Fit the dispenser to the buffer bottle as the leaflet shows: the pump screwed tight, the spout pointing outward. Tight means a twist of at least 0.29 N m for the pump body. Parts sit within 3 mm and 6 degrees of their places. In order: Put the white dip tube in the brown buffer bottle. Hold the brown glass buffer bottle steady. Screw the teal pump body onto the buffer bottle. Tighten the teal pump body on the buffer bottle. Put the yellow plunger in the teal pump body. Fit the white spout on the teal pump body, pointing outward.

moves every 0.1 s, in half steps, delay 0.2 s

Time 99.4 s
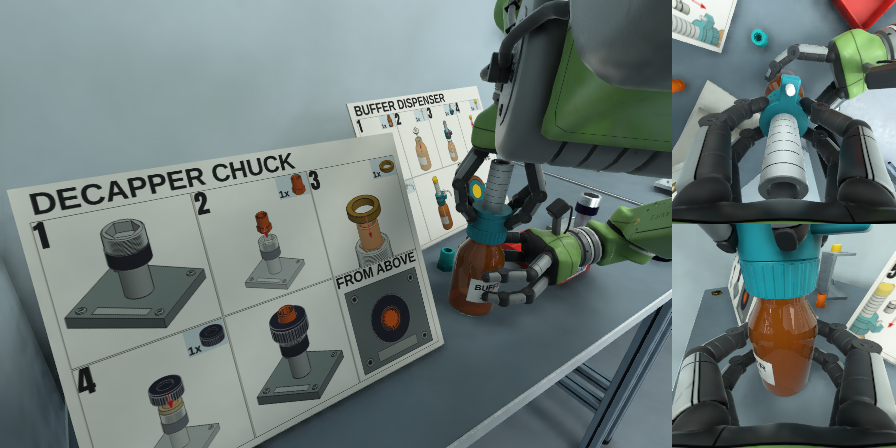C527 R556586375403520486485501599061t518461647i518538646m482538646r482461645e603522327 L555561374501600499595499468031t519524645i518476646m482475646r482525646e534506302

Ri501462488m501462489r501538488 L498504498500526500500i503533486m503533486r503467486
Ri501462488m501462489r501538488 L498502496500528500500i503533486m503533486r503467486
Ri501462488m501462489r501538488 L498502496500528500500i503533486m503533486r503467486
Ri501462488m501462489r501538488 L498502496500528500500i503533486m503533486r503467486
Ri501462488m501462489r501538488 L498502496500530500500i503533486m503533486r503467486
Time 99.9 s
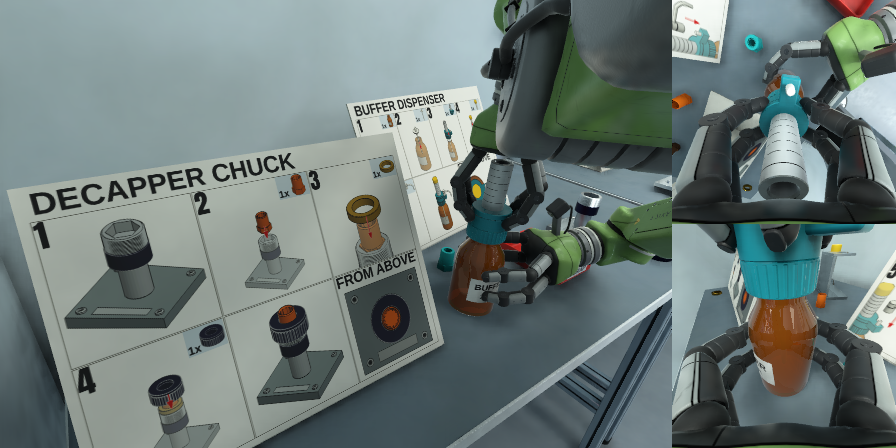C527 R556586375403520486485501599061t518461647i518538646m482538646r482461645e603522327 L555561374501600499587499450031t519524645i518476646m482475646r482525646e534505302

Ri501462488m501462489r501538488 L498502496500530500500i503533486m503533486r503467486
Ri501462488m501462489r501538488 L498504498500528500500i503533485m503533485r503467486
Ri501462488m501462489r501538488 L498502498500528500500i503533485m503533485r503467486
Ri501462488m501462489r501538488 L498502496500520500500i503533486m503533486r503467486
Ri501462488m501462489r501538488 Li503533486m503533486r503467486
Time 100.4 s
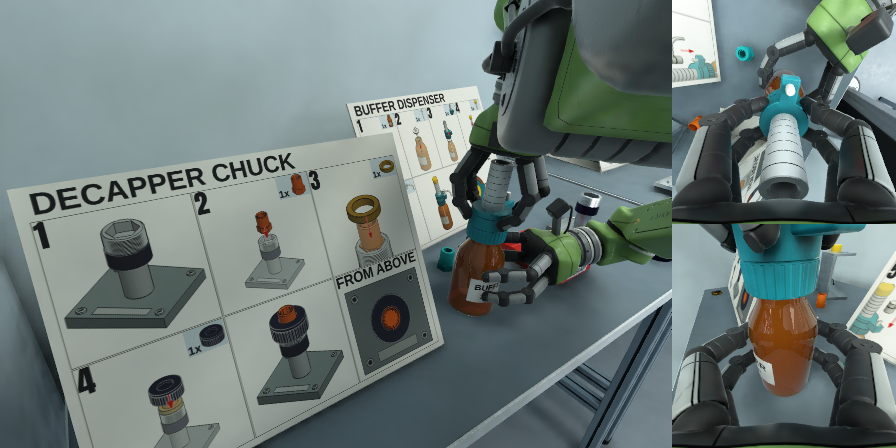C527 R556586375403520486486501599061t518461647i518538646m482538646r482461645e603522327 L555561374500600499573499432031t519524645i518476646m482475646r482525646e534504302

Ri501462488m501462489r501538488 Li503533486m503533486r503467486
Ri501462488m501462489r501538488 Li503533486m503533486r503467486
Lt499480492i503530487m503530487r503470488
Lt499491497i501514496m501514496r501486496
Lt500501500i500500501m500500501r500500501
Li500499500m500499500r500501500
Lt500501500i500499500m500499500r500501500
Lt500501500i500499500m500498500r500501500
Lt500503500i500497500m500497500r500503500
Lt500511500i500488500m500490500r500511500
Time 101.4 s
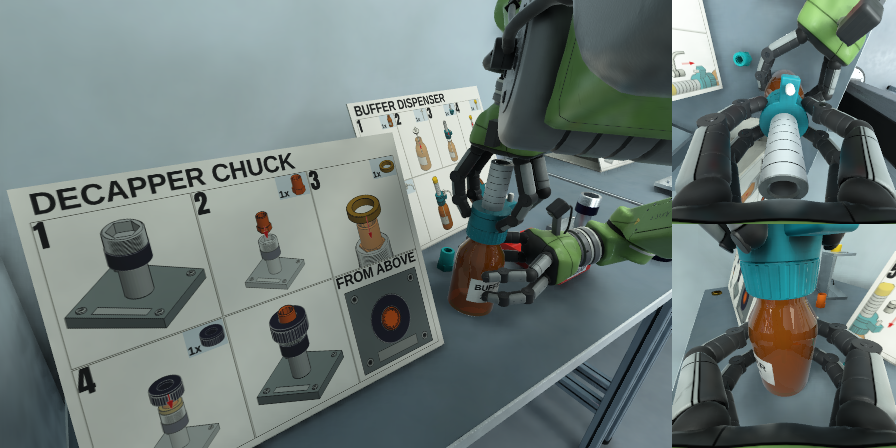C527 R556586375403520486485501599061t518461647i518538646m482538646r482461645e603522327 L555561374500600499566499425036t519526645i518474646m482473646r482527646e534504302

L498500498500500500500t499515501i500483500m500487500r500514500
Lt499511501r500510500
Li500495500m500495500
Lt500501500
hold
